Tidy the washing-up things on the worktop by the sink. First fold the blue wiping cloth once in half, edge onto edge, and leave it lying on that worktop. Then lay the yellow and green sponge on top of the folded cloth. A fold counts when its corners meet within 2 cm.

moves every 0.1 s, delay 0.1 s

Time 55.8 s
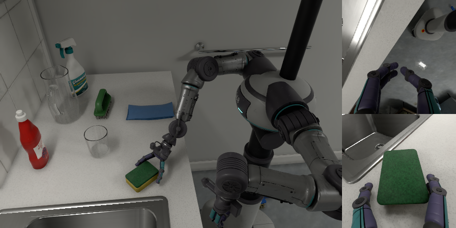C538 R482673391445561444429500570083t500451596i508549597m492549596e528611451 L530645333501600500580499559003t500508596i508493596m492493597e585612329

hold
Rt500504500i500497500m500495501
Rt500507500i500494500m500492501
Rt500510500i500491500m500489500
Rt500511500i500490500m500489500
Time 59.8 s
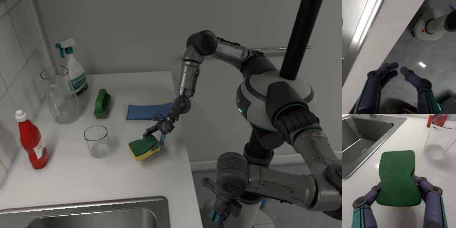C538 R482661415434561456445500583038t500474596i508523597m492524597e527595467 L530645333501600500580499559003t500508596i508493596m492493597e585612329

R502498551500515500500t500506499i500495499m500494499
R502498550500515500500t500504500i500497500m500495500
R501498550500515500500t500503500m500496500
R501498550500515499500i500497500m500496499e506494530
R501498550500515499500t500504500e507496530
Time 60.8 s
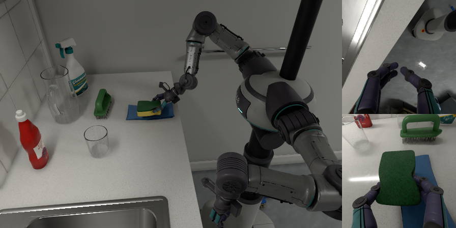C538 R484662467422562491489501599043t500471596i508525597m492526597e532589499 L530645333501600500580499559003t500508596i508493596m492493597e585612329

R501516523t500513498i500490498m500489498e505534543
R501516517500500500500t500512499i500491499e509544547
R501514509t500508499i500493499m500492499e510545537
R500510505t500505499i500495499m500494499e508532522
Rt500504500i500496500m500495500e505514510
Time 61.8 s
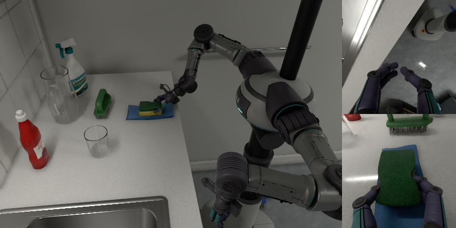C538 R484670477422562492490500599043t500471596i508525597m492525597e537611521 L530645333501600500580499559003t500508596i508493596m492493597e585612329

Rt500486501i500519500m500519500
Rt500483500i500520499m500521499
Rt500485498i500518497m500517497
Rt500491498i500509498m500508498
Rt500497499i500503499
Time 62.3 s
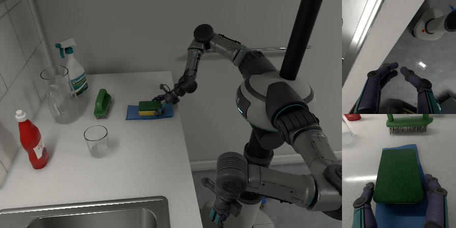C538 R484670477422562492490500599083t500452596i508547597m492547597e536611521 L530645333501600500580499559003t500508596i508493596m492493597e585612329

hold
Rt500501500
hold
R500499500
hold
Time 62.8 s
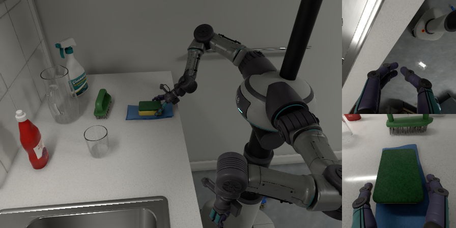C538 R484670477422562492490500599083t500451596i508548597m492548597e536611521 L530645333501600500580499559003t500508596i508493596m492493597e585612329

hold
hold
R503496500
R507491501
R509486501
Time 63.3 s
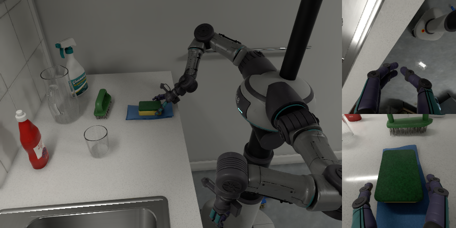C538 R485669477422562492490500599083t500451596i508548597m492548597e537610521 L530645333501600500580499559003t500508596i508493596m492493597e585612329

R509484501e507486503
R508482501e507480500
R507478501e509477499
R505472500e511473497
R503467500e514466493
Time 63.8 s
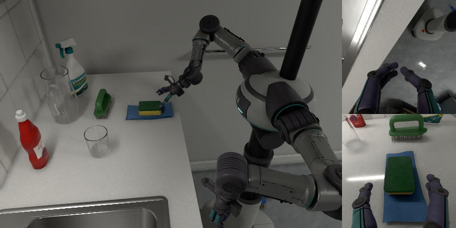C538 R489659477422562492490501599083t500451596i508548597m492548597e541602522 L530645333501600500580499559003t500508596i508493596m492493597e585612329

R502468501e515465490
R502474501e514473492
R501484500
R500493500
hold
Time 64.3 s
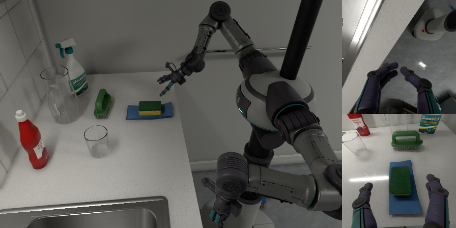C538 R490646477422562491490501599083t500451596i508548597m492548597e548587519 L530645333501600500580499559003t500508596i508493596m492493597e585611329

hold
hold
Lt500503500i500497501m500497500
Lt500507500i500493501m500493500
Lt500510500i500490500m500490500
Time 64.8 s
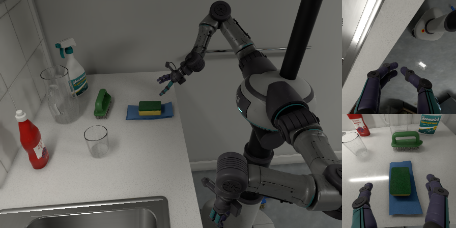C538 R490646477422562492490501599083t500451596i508548597m492548597e548587519 L530645333501600500580499559005t500509596i508492597m492492597e585611329

Lt500511500i500488500m500488500
Lt500512500i500488500m500487500
Lt500512500i500487500m500487500
Lt500512500i500487500m500487500
Lt500512500i500487500m500488500
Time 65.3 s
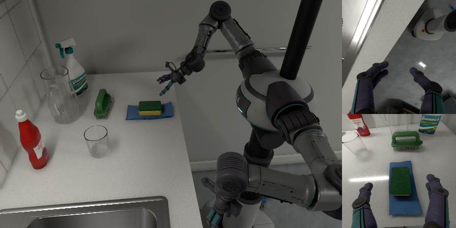C538 R490646477422562492490501599083t500451596i508548597m492548597e548587519 L530645333501600500580499559038t500525596i508476597m492476597e585611329

Lt500512500i500488500m500488500
Lt500512499i500488499m500488499
Lt500512499i500488499m500488499
Lt500511500i500488500m500488500
Lt500509500i500490500m500490500
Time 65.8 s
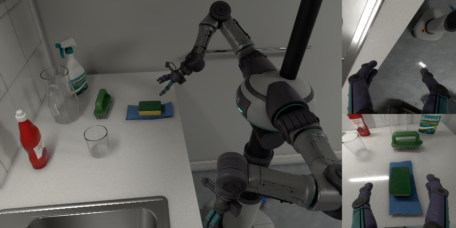C538 R490646477422562492490501599083t500451596i508548597m492548597e548587519 L530645333501600500580499559073t500542596i508458597m492459597e585611329

hold
hold
Lt500501500
hold
hold
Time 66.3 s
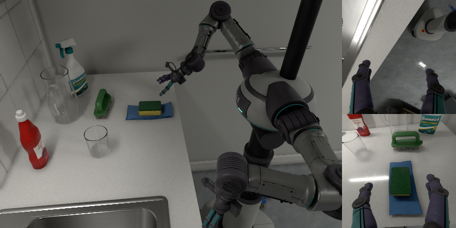C538 R490646477422562492490501599083t500451596i508548597m492548597e548587519 L530645333501600500580499559084t500550596i508450597m492450597e585611329

hold
hold
hold
hold
hold
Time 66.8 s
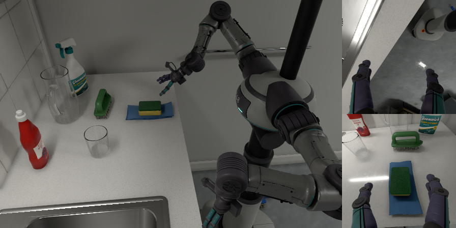C538 R490646477422562492490501599083t500451596i508548597m492548597e548587519 L530645333501600500580499559084t500550596i508450597m492450597e585611329

hold
hold
hold
hold
hold
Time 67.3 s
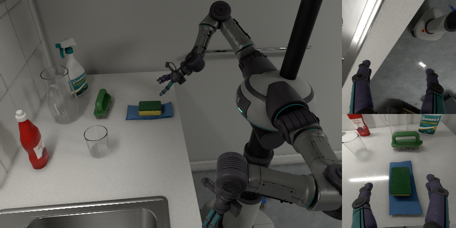C538 R490646477422562492490501599083t500451596i508548597m492548597e548587519 L530645333501600500580499559084t500550596i508450597m492450597e585611329

hold
hold
hold
hold
hold
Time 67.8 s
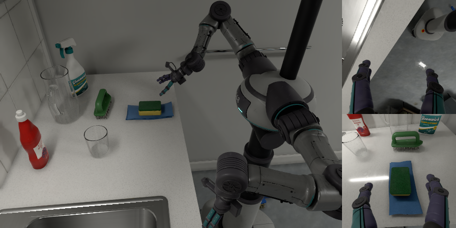C538 R490646477422562492490501599083t500451596i508548597m492548597e548587519 L530645333501600500580499559084t500550596i508450597m492450597e585611329

done
